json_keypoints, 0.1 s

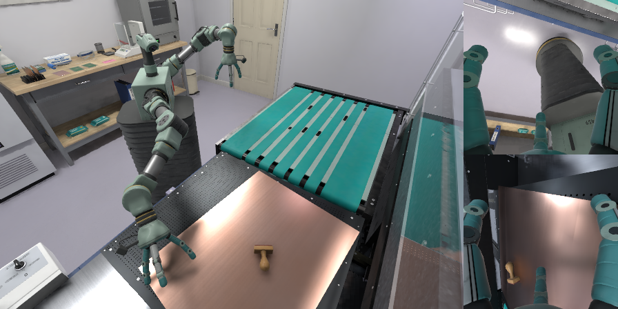R 139 -976 54, 33 -73 -60, -3 63 -78, 142, tips 0 -82 147, 73 34 147, -71 41 147. L 452 -14 235, 0 0 -100, 0 -100 0, 142, tips 0 82 147, 71 -41 147, -71 -41 147. Camera 292 -1271 717, 10 76 -64, 99 -14 -1
{"right": {"points": [99.2, -888.9, 126.2, 141.5, -1027.1, 116.9, 136.9, -925.0, -8.9], "thumb": [0.0, -81.9, 146.8], "index": [73.4, 34.0, 147.0], "middle": [-70.8, 41.4, 146.9]}, "left": {"points": [452.8, -14.6, 355.3, 452.7, -95.4, 235.2, 452.3, 66.7, 235.5], "thumb": [0.0, 82.0, 146.6], "index": [71.1, -41.0, 146.5], "middle": [-71.1, -41.0, 146.5]}}

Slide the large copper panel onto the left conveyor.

{"right": {"points": [117.8, -847.4, 126.9, 157.7, -985.9, 113.0, 155.8, -879.4, -9.1], "thumb": [0.0, -82.0, 146.7], "index": [70.4, 46.0, 145.0], "middle": [-70.7, 41.5, 147.0]}, "left": {"points": [452.7, -13.9, 355.3, 452.7, -94.9, 235.3, 452.3, 67.2, 235.3]}}
